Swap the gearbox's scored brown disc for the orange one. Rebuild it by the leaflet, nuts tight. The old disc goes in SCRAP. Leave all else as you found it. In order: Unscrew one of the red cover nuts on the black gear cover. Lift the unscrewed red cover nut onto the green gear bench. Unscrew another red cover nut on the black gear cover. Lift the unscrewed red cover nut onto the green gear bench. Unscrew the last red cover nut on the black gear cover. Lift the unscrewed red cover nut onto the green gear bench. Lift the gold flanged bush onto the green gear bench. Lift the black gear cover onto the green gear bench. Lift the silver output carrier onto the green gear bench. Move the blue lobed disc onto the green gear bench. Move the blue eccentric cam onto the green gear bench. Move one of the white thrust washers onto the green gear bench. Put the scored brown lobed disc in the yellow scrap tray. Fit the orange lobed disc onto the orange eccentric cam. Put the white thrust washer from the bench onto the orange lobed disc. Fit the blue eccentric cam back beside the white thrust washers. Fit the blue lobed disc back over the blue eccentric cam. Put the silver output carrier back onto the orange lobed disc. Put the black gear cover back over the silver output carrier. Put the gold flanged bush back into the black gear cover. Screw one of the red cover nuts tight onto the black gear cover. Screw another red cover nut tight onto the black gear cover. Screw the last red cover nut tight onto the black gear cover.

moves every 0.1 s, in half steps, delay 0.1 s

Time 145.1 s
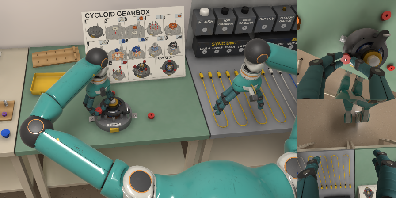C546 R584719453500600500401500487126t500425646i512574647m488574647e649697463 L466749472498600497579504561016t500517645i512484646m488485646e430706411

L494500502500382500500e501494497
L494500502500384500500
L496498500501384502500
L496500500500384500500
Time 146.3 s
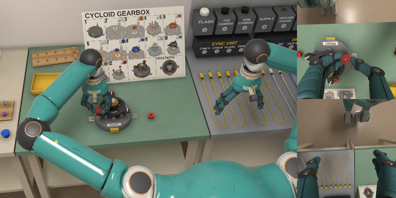C546 R584719453500600500401500487126t500425646i512574647m488574647e649697463 L465749472504600500401504483016t500517645i512483646m488485646e428705407

L501500497500432500500
hold
hold
hold
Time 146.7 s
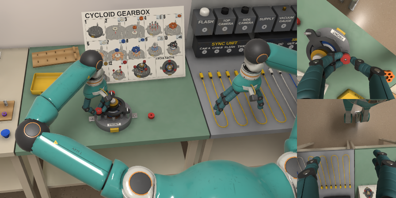C546 R584719453500600500401500487126t500425646i512574647m488574647e649697463 L465749472503600502423503436016t500517645i512483646m488485646e428704406

L500500500500504500500t500492497i500506498m500506498
L500498500500514500500t500501500i500501500m500501500
L500498500500548500500t500502500i500499500m500498500
L500498500500584500500t500503500i500497500m500497500
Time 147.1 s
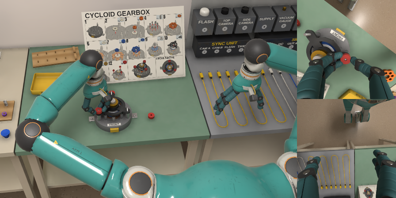C546 R584719453500600500401500487126t500425646i512574647m488574647e649697463 L465749472503600502420503440017t500518645i512483646m488484646e428704406

L500498500498604501500e503500507
L499498503498612501500
L499498503500616500500m500499500
L501500502500616500500e503500507
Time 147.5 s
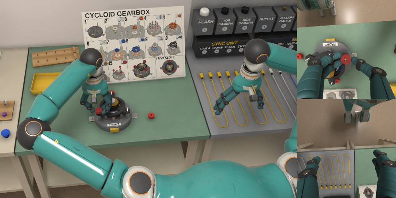C546 R584719453500600500401500487126t500425646i512574647m488574647e649697463 L465749472503600499400503509023t500520645i512480646m488481647e429704408

L503500501500616500500i500501500
L503500501500618500500m500500499
L501500502500618500500i500501500m500499500
L501500502500616500500t500501500i500499500e502500506
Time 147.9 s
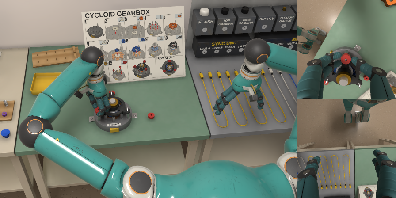C546 R584719453500600500401500487126t500425646i512574647m488574647e649697463 L465749473502600497445504583023t500520645i512480646m488481646e429705410

L503500501500616500500
L504500499500616500500m500499500
L502500499500616500500t500501500
L502500499500616500500e499500498
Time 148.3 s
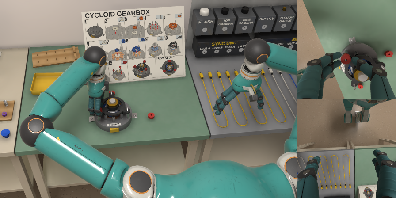C546 R584719453500600500401500487126t500425646i512574647m488574647e649697463 L465749473499600496529504596024t500521645i512480646m488480646e430706411

L502500499500618500500
L501500497500618500500
L501500497498616501500
L499500498498616501500e498500494
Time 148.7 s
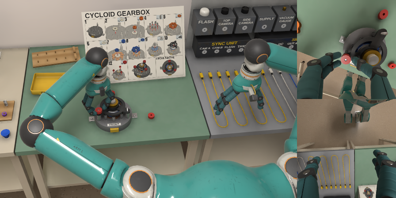C546 R584719453500600500401500487126t500425646i512574647m488574647e649697463 L466749473497600498593503537025t500522645i512479646m488479646e429706411

L499500498500616500500
L499500498499616498500
L499500498499616498500
L497500499500616500500e496500489
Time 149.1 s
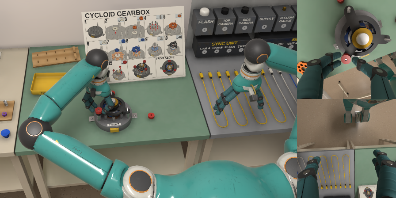C546 R584719453500600500401500487126t500425646i512574647m488574647e649697463 L466749472497600501588503452025t500522645i512479646m488479646e429707410

L497502499500616500500
L499502498500616500500
L497502499500616500500
L497502499500610500500
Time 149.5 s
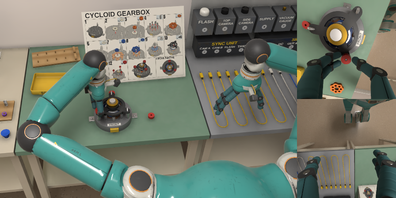C546 R584719453500600500401500487126t500425646i512574647m488574647e649697463 L465749472499600503519503402025t500522645i512479646m488479646e428708408

L498500501500568500500
L500500500500524500500
hold
hold
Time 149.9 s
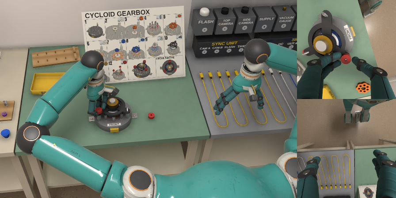C546 R584719453500600500401500487126t500425646i512574647m488574647e649697463 L465749472501600503466503406025t500522645i512479646m488479646e427709407

L500500500500496500500t500497500i500503500m500504500
L500500500500494500500t500496500i500504500
L500500500500492500500m500504500
L500500500500492500500t500496500i500504500m500504500e502492499
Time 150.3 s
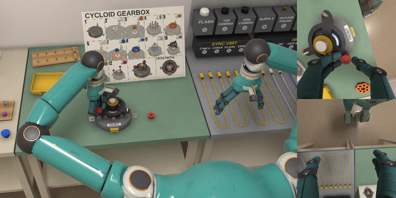C546 R584719453500600500401500487126t500425646i512574647m488574647e649697463 L465749472501600503469503405020t500519645i512481646m488482646e427709407

L500500500500490500500t500501500i500499500m500505500
L500500500500482500500t500497499i500502499m500502499
L500500500500454500500t500491497i500506498m500506498
L502500499500422500500t500486495i500511497m500510496
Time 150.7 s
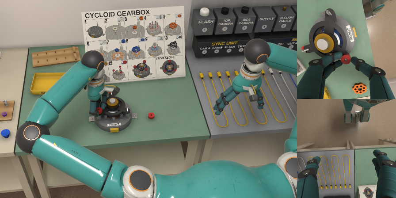C546 R584719453500600500401500487126t500425646i512574647m488574647e649697463 L465749472501600503478503403019t500519645i512482646m488483647e427708407

L503500501500402500500t500489496i500508498m500508497
L503500501500390500500i500508498m500509497
L503500501500384500500t500488495i500509497m500509497e504492505
L501500504500384500500t500486494i500511496m500511496
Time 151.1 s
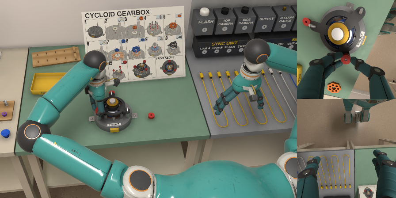C546 R584719453500600500401500487126t500425646i512574647m488574647e649697463 L465749472498600502546503411016t500517645i512483646m488484646e428708408

L501500504500384500500t500485494i500512496m500512496
L501500504500384500500
L500500504500384500500m500511496e504494505
L500500504501384502500i500511496
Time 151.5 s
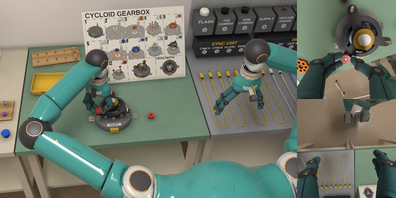C546 R584719453500600500401500487126t500425646i512574647m488574647e649697463 L466749472497600500598503479016t500517645i512484646m488485646e429707410

L499500503501384502500
L497500503500384500500
L497500503500384500500e503494501
L497500503501384502500
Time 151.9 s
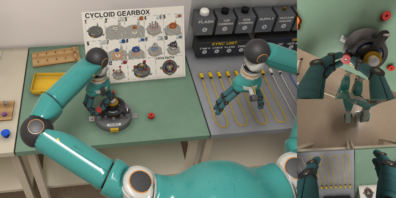C546 R584719453500600500401500487126t500425646i512574647m488574647e649697463 L466749472498600497579504561016t500517645i512484646m488485646e430706411

L496500501501384502500
L496500501500384500500
L496500501500384500500e498492490
L496500500500384500500
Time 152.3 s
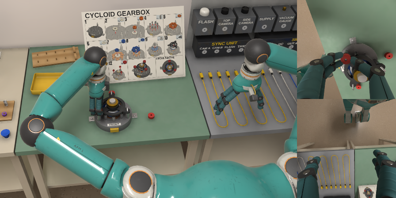C546 R584719453500600500401500487126t500425646i512574647m488574647e649697463 L465749473500600496503504600016t500517645i512484646m488485646e430706411

L496500500500382500500
L495500498500382500500
L497500497500384500500
L497500497500384500500
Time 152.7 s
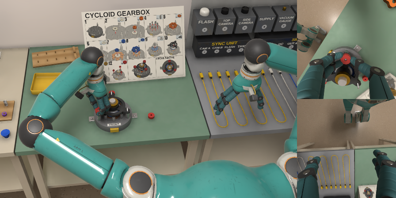C546 R584719453500600500401500487126t500425646i512574647m488574647e649697463 L465749473503600497424504565016t500517645i512484646m488485646e429705409

L499500496500384500500e498494490
L499500496500384500500
L499500496500384500500
L501500497498394501500
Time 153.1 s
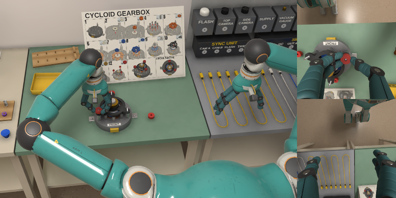C546 R584719453500600500401500487126t500425646i512574647m488574647e649697463 L465749472504600500402504483016t500517645i512484646m488485646e428704407

L501500497498434501500
L499500498500476500500
Lt500487494i500510496m500510496
Lt500485494i500512496m500511496
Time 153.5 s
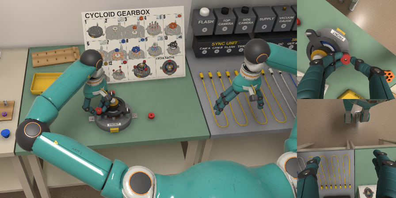C546 R584719453500600500401500487126t500425646i512574647m488574647e649697463 L465749472503600501423503436016t500517645i512484646m488485646e428704406

Lt500489496i500509497m500509497
L500500500500504500500t500496499i500503499m500503499
L500500500500514500500t500501500i500499500m500499500
L500500500500548500500t500502500i500498500m500498500e503494501
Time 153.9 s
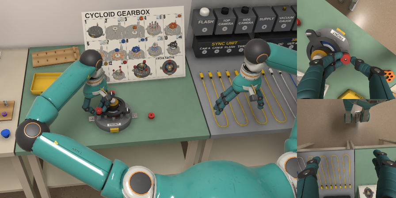C546 R584719453500600500401500487126t500425646i512574647m488574647e649697463 L465749472503600502421503438017t500517645i512483646m488484647e428704406

L500498500500584500500t500503500i500497500m500497500
L501498502500604500500t500503500
L501498502500614500500
L499500503500616500500
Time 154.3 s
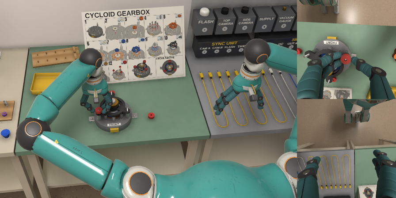C546 R584719453500600500401500487126t500425646i512574647m488574647e649697463 L465749472504600499400504498023t500521645i512480646m488481647e429704407

L499500503500616500500m500498500e504500509
L501500502500616500500
L503498501500616500500
L503500501500616500500
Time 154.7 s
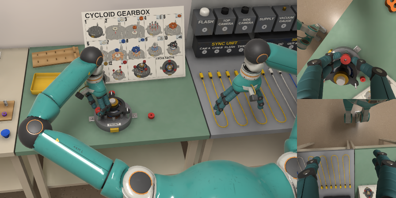C546 R584719453500600500401500487126t500425646i512574647m488574647e649697463 L465748473503600497435504576025t500521645i512479646m488479647e429705409

L503500501500616500500t500501500e502500506
L503500501500618500500
L503500501500618500500
L502502499500616500500
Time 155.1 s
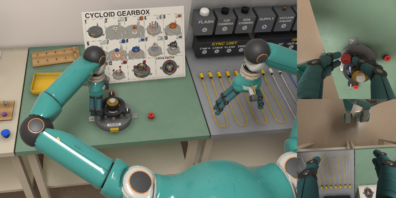C546 R584719453500600500401500487126t500425646i512574647m488574647e649697463 L465748473500600496519504598026t500522645i512479646m488479647e430705411

L501500497500616500500e499500496
L501500497500616500500
L502500499500616500500
L501500497500616500500
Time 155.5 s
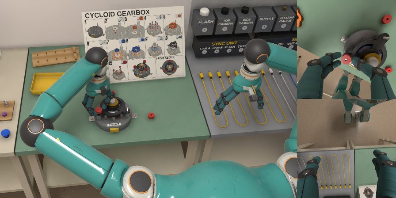C546 R584719453500600500401500487126t500425646i512574647m488574647e649697463 L465748473497600498588504548026t500522645i512479646m488479647e430706411

L501500497500616500500e497500493
L499500498500616500500
L499498498500618500500
L497500499500618500500
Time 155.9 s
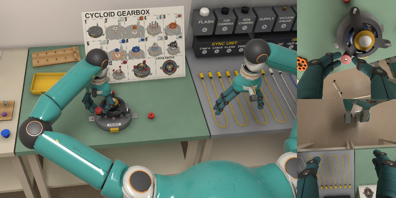C546 R584719453500600500401500487126t500425646i512574647m488574647e649697463 L466748472497600501593503462026t500522645i512479646m488479647e429707410

L497502499500616500500e496500491
L499502498498616501500
L499500498498616501500
L497502499499616498500
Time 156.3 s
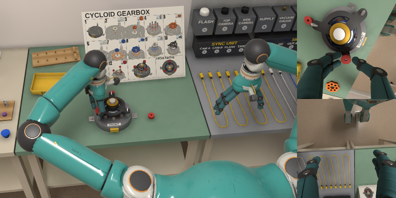C546 R584719453500600500401500487126t500425646i512574647m488574647e649697463 L465749472499600503529503404026t500522645i512479646m488479647e428707408

L496502500499608498500
L498502501500568500500
hold
L500500500500504500500
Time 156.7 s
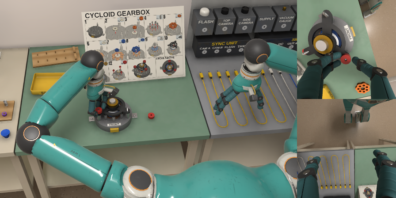C546 R584719453500600500401500487126t500425646i512574647m488574647e649697463 L465749472502600503467503406026t500522645i512479646m488479647e427709408

hold
L500500500
Lt500496500i500504500m500504500
L500500500500496500500t500495500i500505500m500505500
L500500500500494500500m500505500
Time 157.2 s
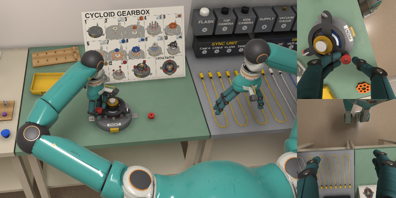C546 R584719453500600500401500487126t500425646i512574647m488574647e649697463 L465749472502600503467503406025t500522645i512480646m488479647e427709408

L500500500500494500500t500498500i500502500m500505500
L500500500500492500500t500501500i500499500m500502500e502492499
L500500500500490500500t500494498i500505498m500504498
L502500499500482500500t500487495i500510496m500508496
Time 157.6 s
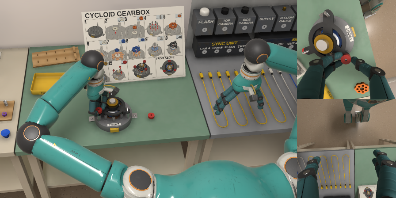C546 R584719453500600500401500487126t500425646i512574647m488574647e649697463 L465749472501600503471503404019t500519646i512482647m488483647e427708407

L502500499500454500500t500482493i500514495m500512495
L502500499500422500500
L503500501500402500500t500485494
L503498501500390500500
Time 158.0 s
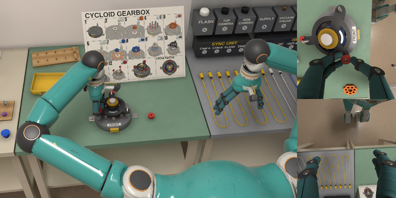C546 R583719453500600500401500487126t500425646i512574647m488574647e649697463 L465749472500600503506503400016t500517645i512483646m488485646e427708408

L503498501500384500500e505494507
L503500503501384502500
L501500504501384502500
L501498504500384500500e505492507
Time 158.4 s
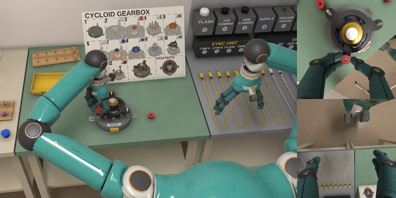C546 R584719453500600500401500487126t500425646i512574647m488574647e649697463 L465749472497600501579503439016t500517645i512483646m488485646e428707409

L500498504500384500500
L500500504500384500500
L497500503503384501500
L497500503501384502500e503494501
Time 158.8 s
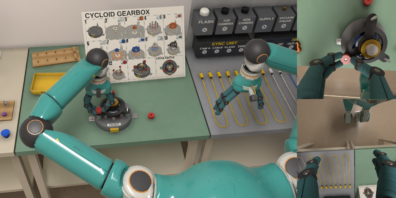C546 R584719453500600500401500487126t500425646i512574647m488574647e649697463 L466749472497600498597503522016t500517645i512484646m488485646e429706411

L497500503500384500500
L497500503500384500500
L494500502500384500500
L496500501500384500500e500494496
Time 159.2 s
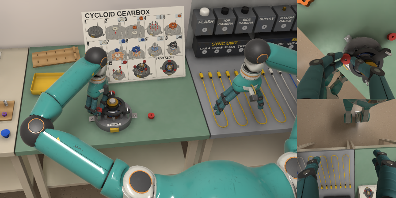C546 R584719453500600500401500487126t500425646i512574647m488574647e649697463 L466749473499600496545504589016t500517645i512483646m488485646e430706411

L496500500500382500500
L496500500500384500500
L496500500498384501500
L495500498498384501500e498492488
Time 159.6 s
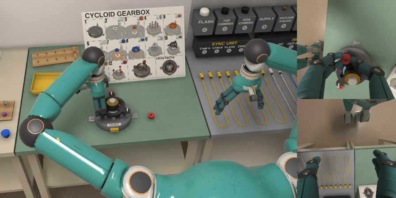C546 R584719453500600500401500487126t500425646i512574647m488574647e649697463 L465749473502600496460504591016t500517645i512483646m488485646e429705410

L497500497500384500500
L499500496501384502500
L499500496500384500500
L499500496500384500500
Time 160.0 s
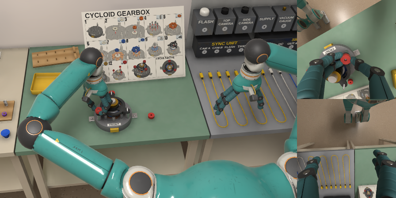C546 R584719453500600500401500487126t500425646i512574647m488574647e649697463 L465749473503600499404504527016t500517645i512483646m488485646e429704408

L500500496500384500500
L501500497500392500500e499494492
L501500497500434500500
L499500498500476500500
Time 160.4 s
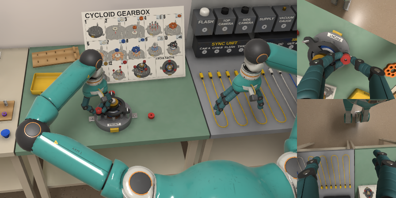C546 R584719453500600500401500487126t500425646i512574647m488574647e649697463 L465749472503600501417503445016t500517645i512483646m488485646e428704406

L500500500
hold
L500500500500502500500t500489496i500509497m500507498
L500500500500506500500t500496499i500503499m500503499
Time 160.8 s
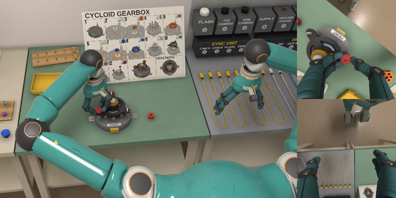C546 R584719453500600500401500487126t500425646i512574647m488574647e649697463 L465749472503600502423503436016t500517645i512483646m488485646e428704406

L500500500500514500500t500501500i500499500m500499500
L500498500500548500500t500502500i500498500m500498500
L500498500500584500500t500503500i500497500m500497500
L500498500500604500500
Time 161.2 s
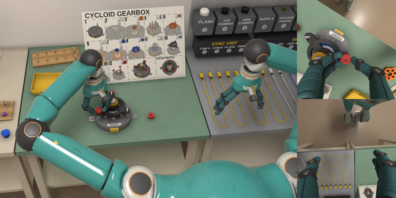C546 R584719453500600500401500487126t500425646i512574647m488574647e649697463 L465749472503600501413503451019t500519645i512481647m488483646e428704406

L501498502500612500500
L499498503500616500500m500499500e505494509
L499500503500616500500
L503500501500616500500t500501500m500499500
